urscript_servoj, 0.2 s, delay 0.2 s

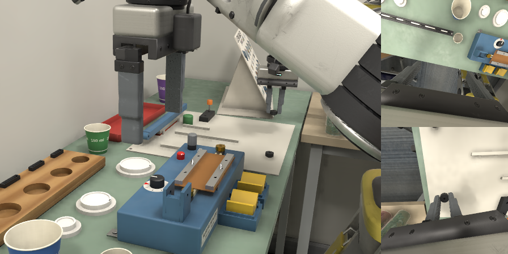R joints 71 104 -85 128 -96 76 -77, 263 -420 908, 0 -1 -100, 98 20 0, 20. L joints 157 86 -127 117 -72 115 -147, 302 394 1112, 0 0 -100, 0 -100 0, 110. Torso joints 414. Base. Camera 122 837 1261, 28 -90 -32, -95 -31 4
servoj([1.2388, 1.8194, -1.4878, 2.2351, -1.6681, 1.3339, -1.3370]) # right
rq_move(208) # right
servoj([2.7417, 1.5079, -2.2182, 2.0366, -1.2618, 2.0031, -2.5660]) # left
rq_move(0) # left
set_torso([0.414])
set_base([0.000, 0.000, 0.0000])

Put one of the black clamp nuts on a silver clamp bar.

servoj([1.2658, 1.5962, -1.3844, 2.3174, -1.6505, 1.4752, -0.9452]) # right
rq_move(254) # right
set_base([0.000, 0.000, -0.0001])
